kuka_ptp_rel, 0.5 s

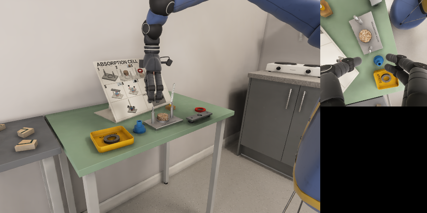R joints 124 10 -115 104 -63 28 38, 692 97 138, 1 1 -100, -83 56 0, 60, tips 0 -42 167, 15 41 169, -15 41 169. Torso joints 545. Base. Camera 169 646 359, 62 -71 -33, -75 -66 1

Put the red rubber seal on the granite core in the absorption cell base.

PTP_REL {A1 3.91, A2 10.75, A3 -5.10, A4 9.16, A5 1.58, A6 -1.47, A7 -20.12}
GRIP(59.9)
